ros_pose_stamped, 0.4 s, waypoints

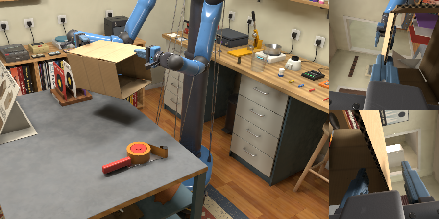R 612 -184 384, 31 95 4, 0 -4 100, 56. L 505 81 394, 11 -99 0, 1 0 -100, 2. Base. Camera 1603 1209 931, -67 -57 -48, -66 75 3
right_pose: {position: {x: 0.6115, y: -0.1839, z: 0.3837}, orientation: {x: 0.114, y: 0.683, z: 0.713, w: 0.108}}
right_gripper: {position: 0.0563}
left_pose: {position: {x: 0.5045, y: 0.0805, z: 0.3939}, orientation: {x: -0.036, y: 0.706, z: -0.706, w: 0.041}}
left_gripper: {position: 0.0025}
base: {forward: 0.0000, left: 0.0000, turn_left: 0.000}

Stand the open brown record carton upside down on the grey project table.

right_pose: {position: {x: 0.6155, y: -0.1718, z: 0.3845}, orientation: {x: 0.115, y: 0.683, z: 0.713, w: 0.109}}
left_pose: {position: {x: 0.5041, y: 0.0799, z: 0.3945}, orientation: {x: -0.035, y: 0.704, z: -0.708, w: 0.043}}
left_gripper: {position: 0.0004}
base: {forward: -0.0001, left: 0.0000, turn_left: 0.000}
